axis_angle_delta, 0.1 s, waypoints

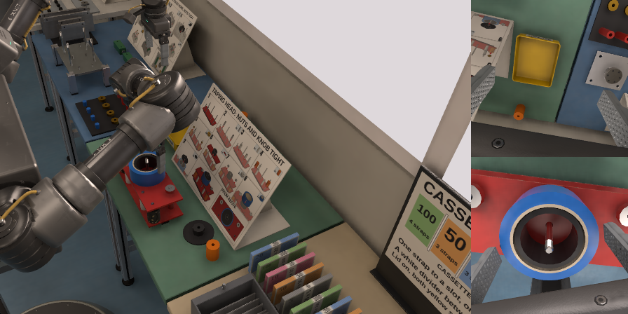R 426 72 146, 0 0 -100, 35 -94 0, 110. L 560 295 346, 0 0 -100, 0 100 0, 110. Camera 105 -903 1064, 40 63 -66, 87 -49 6

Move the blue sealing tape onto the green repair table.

right position: 0.0 0.0 -0.9; rotation: 0.88 -0.31 0.36 0.4
left position: 0.0 0.0 0.0
